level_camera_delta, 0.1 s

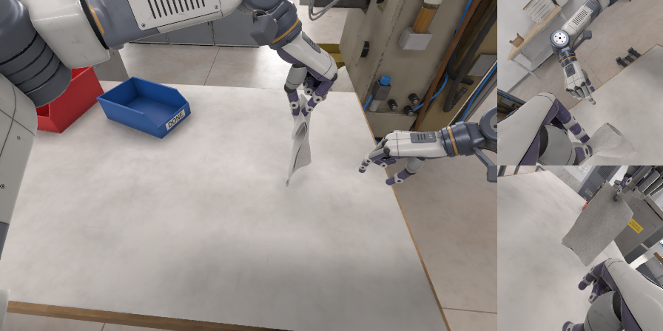R 296 427 366, -24 97 8, -91 -25 33, 34, tips 15 13 124, 15 80 125, 6 43 75, -10 41 66, -22 39 60. L 112 274 398, 0 100 0, -100 0 9, 0, tips 14 -29 124, 18 -43 123, 6 -45 63, -10 -43 56, -22 -42 51. Base. Camera 490, 0 73 68, 100 0 0

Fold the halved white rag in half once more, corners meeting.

R500500500500500500501t500500500i500499500m500500500r500500500l500500500 L481518502500500500500t506460481i507531476m500500501r500500500l500500500 B500500500
